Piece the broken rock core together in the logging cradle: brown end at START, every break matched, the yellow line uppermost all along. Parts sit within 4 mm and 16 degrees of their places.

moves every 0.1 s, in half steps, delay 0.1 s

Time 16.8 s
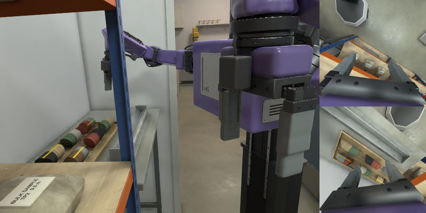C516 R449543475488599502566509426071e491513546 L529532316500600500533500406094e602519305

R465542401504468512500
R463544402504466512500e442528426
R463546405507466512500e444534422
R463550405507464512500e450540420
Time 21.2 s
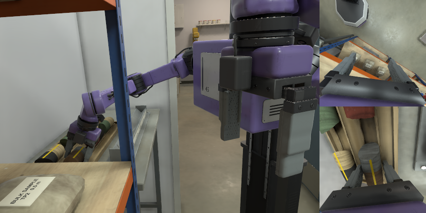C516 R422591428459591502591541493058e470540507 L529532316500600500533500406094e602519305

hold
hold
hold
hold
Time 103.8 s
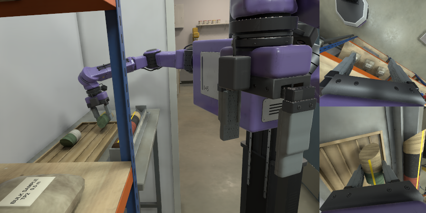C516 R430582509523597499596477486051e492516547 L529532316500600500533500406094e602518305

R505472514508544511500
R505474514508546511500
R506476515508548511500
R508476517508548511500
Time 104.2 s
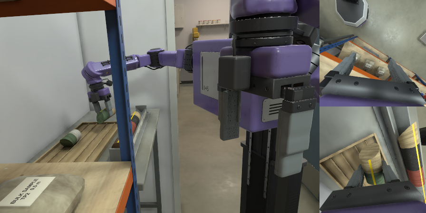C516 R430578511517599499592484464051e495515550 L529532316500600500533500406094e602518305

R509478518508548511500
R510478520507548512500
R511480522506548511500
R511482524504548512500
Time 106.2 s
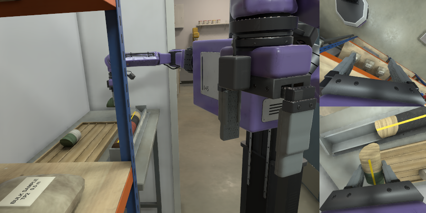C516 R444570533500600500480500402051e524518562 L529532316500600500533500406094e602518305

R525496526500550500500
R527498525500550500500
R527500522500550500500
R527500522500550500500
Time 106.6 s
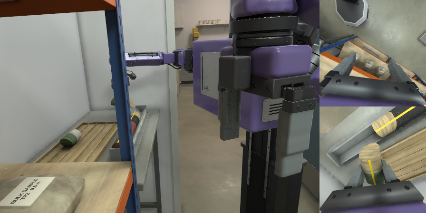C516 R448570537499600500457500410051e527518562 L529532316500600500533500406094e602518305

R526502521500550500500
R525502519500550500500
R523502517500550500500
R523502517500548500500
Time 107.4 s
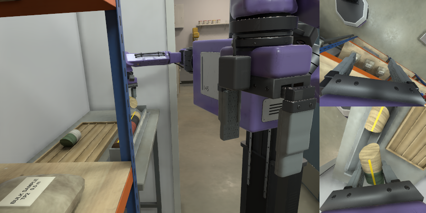C516 R455572543499600500416500446051e537517563 L529532316500600500533500406094e602518305

R522504509500550500500
R522506506500550500500
R520506503500550500500
R520506503500550500500
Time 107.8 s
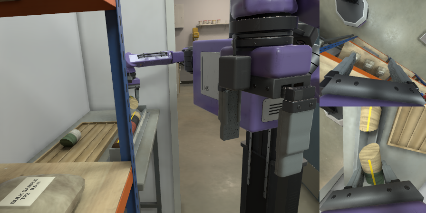C516 R459573544500600500404500471051e540516563 L529532316500600500533500406094e602518305

R517506500498550501500
R518508497500548500500
R524514489500538500500
R528522481500524500500
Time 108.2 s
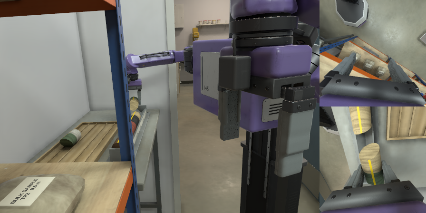C516 R462575544499600500400499498051e543514563 L529532316500600500533500406094e602518305

R528528474500514500500
R520528467
R512526466
R506522468
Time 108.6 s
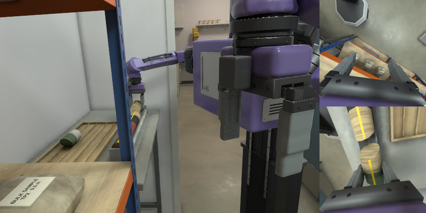C516 R466580540500600500400500507051e546514562 L529532316500600500533500406094e602518305

R503518470
R502514476
R502508483
R502504489
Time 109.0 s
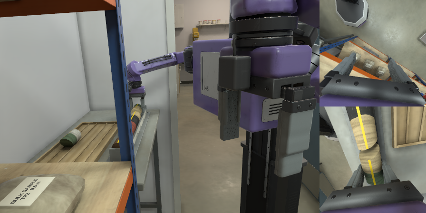C516 R466583535500600500400500507051e544514562 L529532316500600500533500406094e602518305

hold
hold
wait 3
R502498499
R500502497
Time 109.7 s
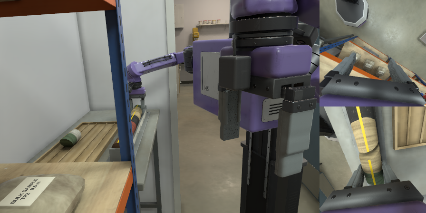C516 R466584534500600500400500507051e544514563 L529532316500600500533500406094e602518305

R499506496
R498508494
R498508494
R500506493
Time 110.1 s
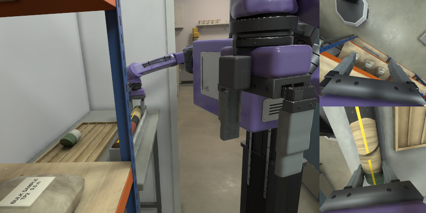C516 R466585534500600500400500507051e543514563 L529532316500600500533500406094e602518305

R500506493
R500502493
R501500492
R500500490500500500500
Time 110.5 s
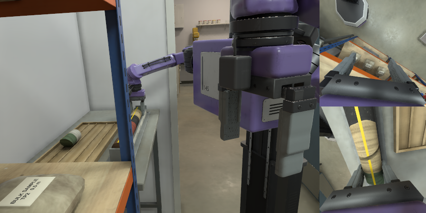C516 R466586533500600500400500507051e542514563 L529532316500600500533500406094e602518305

R500500490
R501500492
hold
R501500494
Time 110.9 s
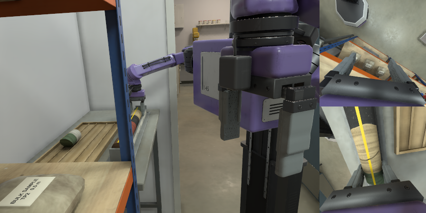C516 R466587532500600500400500507051e541514563 L529532316500600500533500406094e602518305

R501500494
R501500494
R501500494
R501500494
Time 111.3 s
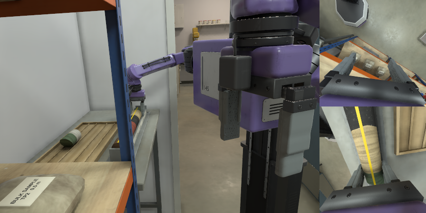C516 R466587531500600500400500507051e541514563 L529532316500600500533500406094e602518305

R500500493
hold
R498500491
hold
R499498498
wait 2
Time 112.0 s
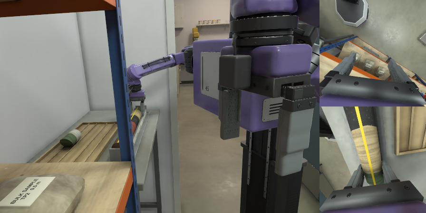C516 R466587531500600500400500507051e541514563 L529532316500600500533500406094e602518305

hold
hold
hold
R499502498500500500514
R499502498500500500511
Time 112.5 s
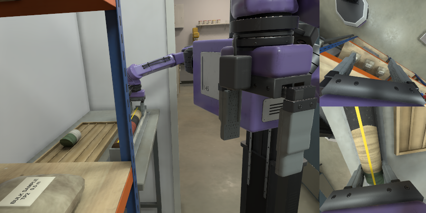C516 R466587531500600500400500507051e541514563 L530532316500600500533500406094e602518305

hold
hold
hold
hold
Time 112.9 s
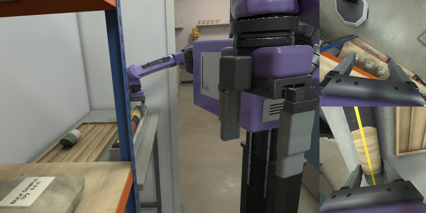C516 R465587531500600500400500507062e541514563 L529532316500600500533500406094e602518305

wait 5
R500502500
hold
hold
hold
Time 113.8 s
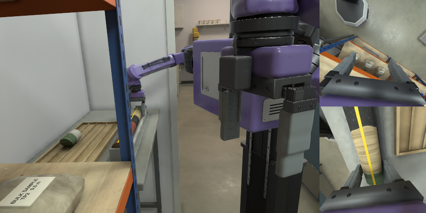C516 R465587531500600500400500507062e541514563 L529532316500600500533500406094e602518305

R500488500
R500476500
R495460496500500497500
R491450492499498496500
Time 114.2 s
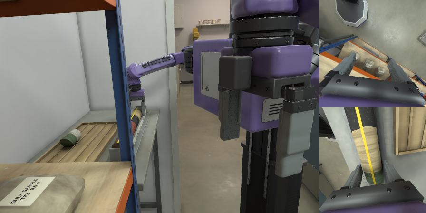C516 R465585531500600500400500507062e541514563 L529532316500600500533500406094e602518305

R485452486500488493500
R481458482498476491500
R480468480498466491500
R479476479497458492500
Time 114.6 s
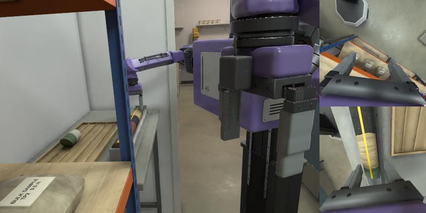C516 R463578529504600500400504499062e538513563 L529532316500600500533500406094e602518305

R477482480497454492500
R479484479495452494500
R477486477495452494500
R475486474495452494500
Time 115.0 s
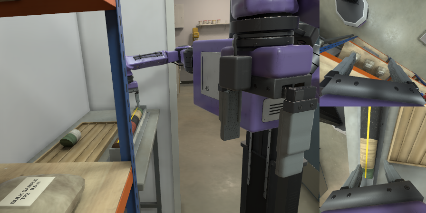C516 R459574525508600499405507471062e530514562 L529532316500600500533500406094e602518305

R473486471495452494500
R470486470496452495500
R467486467495452496500
R466488465494454495500
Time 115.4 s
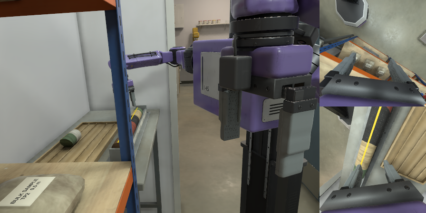C516 R454572520511599499416509446062e521515561 L529532316500600500533500406094e602518305

R464488462494454495500
R463490461494454495500
R461492459493452498500
R459494459493452498500
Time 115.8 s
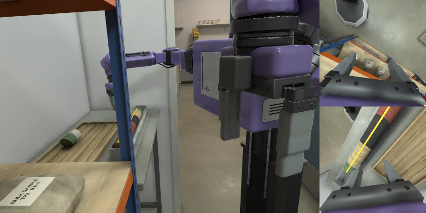C516 R449570515514599499430509429062e514515559 L529532316500600500533500406094e602518305

R457496460493452498500
R456498458492452499500
R453498455493452500500
R453500455493452500500
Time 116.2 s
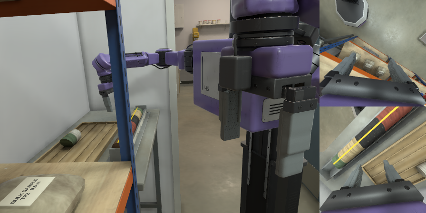C516 R442570508516599499452507412062e505516555 L529532316500600500533500406094e602518305

R453500455493452500500
R453500455491452502500
R451500455491454502500
R451500455491454502500
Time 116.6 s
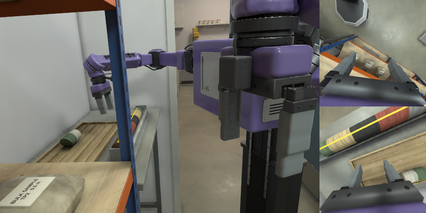C516 R433570500516599499480502402062e494516549 L529532316500600500533500406094e602518305

R452502453493452500500
R453504455494452502500
R453506455494452502500
R453506455491452502500e458514454
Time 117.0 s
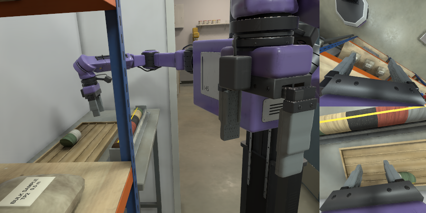C516 R426570493516599499507498400062e486517542 L529532316500600500533500406094e602518305

R455508457491452502500
R456508458491452502500
R457510460491454502500
R458508461493454500500
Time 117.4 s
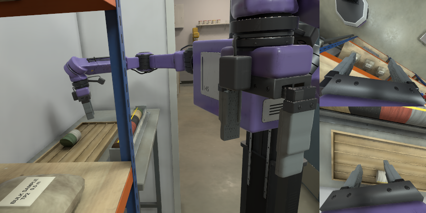C516 R419571487516599499530494405062e480518536 L529532316500600500533500406094e602518305

R459510463493454500500
R462510463494452502500
R465510467492452503500e472518453
R466510468492452503500
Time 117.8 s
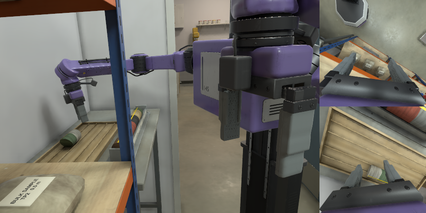C516 R413573481517599499553490416062e475520528 L529532316500600500533500406094e602518305

R468512471491452502500
R469514473491452502500
R471514475493452500500
R475516477493454500500
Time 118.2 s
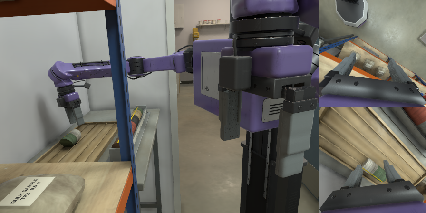C516 R407575477516599499574487434062e471522521 L529532316500600500533500406094e602518305

R477516477493454500500
R480516480492454503500e487518467
R482516483492452503500
R485518486491452502500
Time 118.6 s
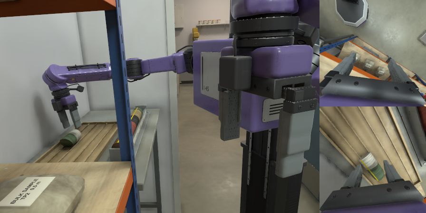C516 R403578473516599499590485459062e468525514 L529532316500600500533500406094e602518305

R487520490493452500500
R490520490493454500500
R491524492494460502500
R493528490496470501500
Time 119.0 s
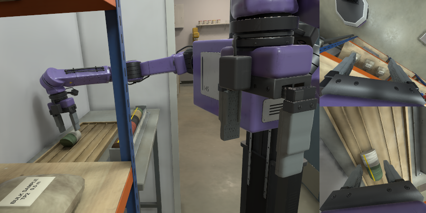C516 R402581471516599499597484484062e468527510 L529532316500600500533500406094e602518305

R496530495497482500500
R498530497498490501500
R500524497
R502518499
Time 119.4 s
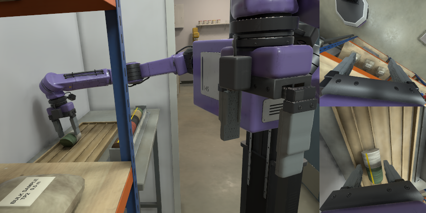C516 R401585470516599499598484492062e467528508 L529532316500600500533500406094e602518305

hold
hold
hold
hold
R502506499500500500497
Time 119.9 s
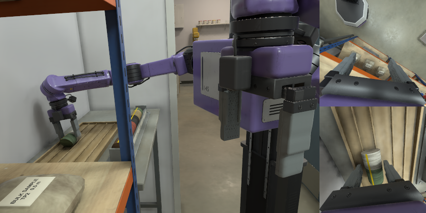C516 R401587470516599499598484492062e468529509 L529532316500600500533500406094e602518305

R504512499e503512500
R506518498
R506518498
R504518499
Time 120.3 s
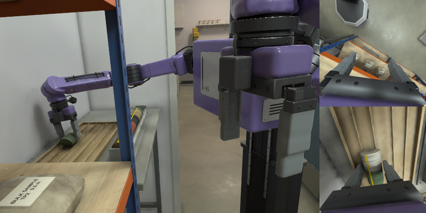C516 R402588470516599499598484492059e468530509 L529532316500600500533500406094e602518305

R502512499
R502508499
hold
hold
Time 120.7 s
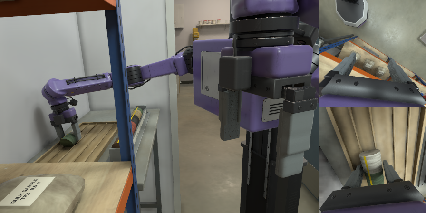C516 R402591470516599499598484492059e468531509 L529532316500600500533500406094e602518305

hold
R500500500500500500485
hold
hold
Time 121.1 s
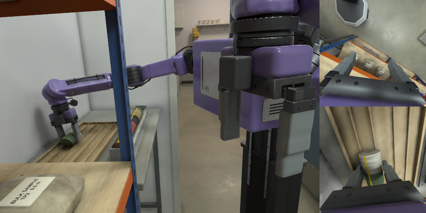C516 R402591470516599499598484492051e468531509 L529532316500600500533500406094e602518305

hold
hold
R500500500500500500490
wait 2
R500498500
R500496500
R498496501501500512500
R498496501501500524500
R498496501501500532500
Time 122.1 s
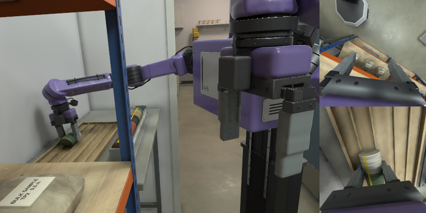C516 R402591470513599499599487492051e468531510 L529532316500600500533500406094e602518305

R498496501502500536500
R498496501501500537500e524504557
R497496500501500537500
R497494500501500537500
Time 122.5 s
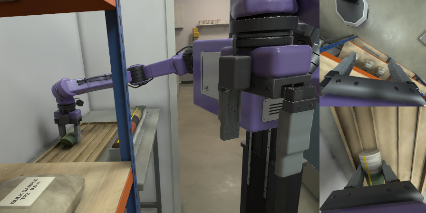C516 R401591470493600501599507492051e472532519 L529532316500600500533500406094e602518305

R499494498502500539500
R499496498502500539500
R500498500501500537500e525504539
R500498500499500526500
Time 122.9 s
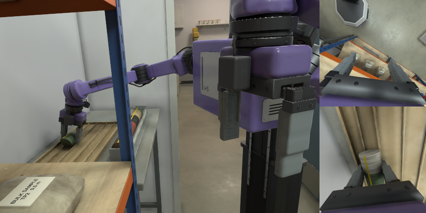C516 R401591470472596502596528492051e476532527 L529532316500600500533500406094e602518305

R502500499
R502502499499500506500
hold
hold
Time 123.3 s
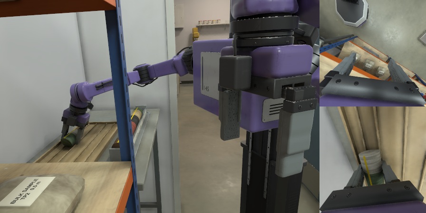C516 R401591470464593502593536492051e478533530 L529532316500600500533500406094e602518305

hold
hold
R500502500500500500514
R500502500500500500509
hold
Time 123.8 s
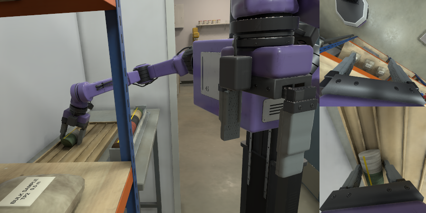C516 R401591470464593502593536492065e478533530 L529532316500600500533500406094e602518305

hold
R500500500500500493500
R500500500499500478500
R502500499497500467500
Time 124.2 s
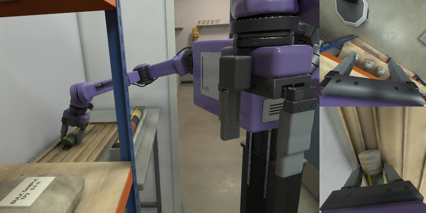C516 R401591470465594502593535492060e478533530 L529532316500600500533500406094e602518305

R502500499497500460500
R504500499497500457497e475504451
R504498499497500457500
R504498499498500464500
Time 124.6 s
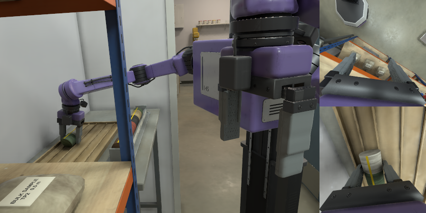C516 R401591470489599501599511492057e473532522 L529532316500600500533500406094e602518305

R503498498499500476500
hold
hold
hold
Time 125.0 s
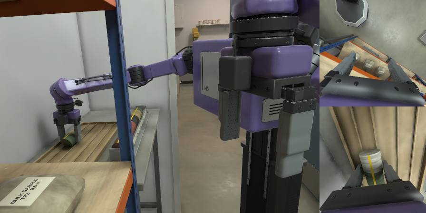C516 R402591469500600500600500492057e471532517 L529532316500600500533500406094e602518305

R501500502
hold
hold
R501500502499500498487
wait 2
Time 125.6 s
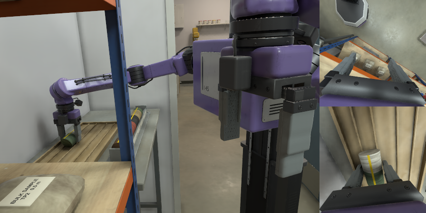C516 R402591470500600500600500492055e471532517 L529532316500600500533500406094e602518305

hold
hold
R501494502
R501486502500498500490
R504470505
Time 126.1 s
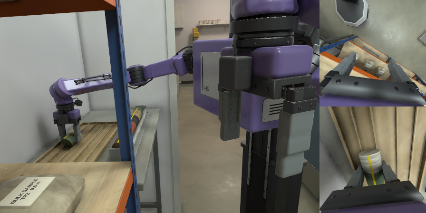C516 R402591470501600500600499492051e471532517 L529532316500600500533500406094e602518305

R508454507
R518436514
R528426527
R537428542e525476556
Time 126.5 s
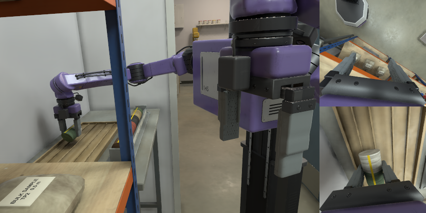C516 R403584471500600500600500493051e472530520 L529532316500600500533500406094e602518305

R545436556
R550448565
R552456569
R554462572
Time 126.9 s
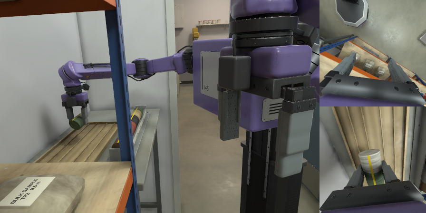C516 R411574481500600500600500493051e478525532 L529532316500600500533500406094e602518305

R557468575
R558472576500500497500
R558474576
R556476578
